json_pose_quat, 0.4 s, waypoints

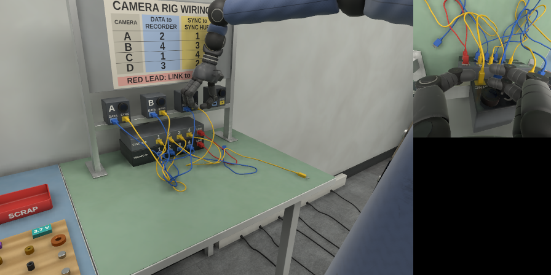R 955 -186 997, 3 27 -96, -11 96 27, 23, tips 0 -24 158, 15 22 160, -15 22 160. Base. Camera 63 336 1296, 78 -50 -38, -53 -85 2
{"arm": {"position": [0.955, -0.186, 0.997], "rotation": [0.023, -0.054, 0.989, 0.136], "gripper": 0.023, "thumb": [0.000, -0.024, 0.158], "index": [0.015, 0.022, 0.160], "middle": [-0.015, 0.022, 0.160]}, "base": [0.000, 0.000, 0.000]}

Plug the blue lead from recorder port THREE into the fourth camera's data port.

{"arm": {"position": [0.918, -0.192, 1.010], "rotation": [0.025, -0.032, 0.991, 0.131], "gripper": 0.027, "thumb": [0.000, -0.026, 0.158], "index": [0.015, 0.025, 0.160], "middle": [-0.015, 0.024, 0.160]}}
